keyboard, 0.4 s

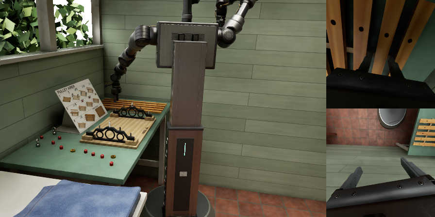R 431 79 2098, 0 100 0, -100 0 -7, 110. L -381 625 2196, 0 100 0, 20 0 98, 45. Base. Camera 642, 1 30 96, 100 -3 0

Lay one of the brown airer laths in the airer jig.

L> x40
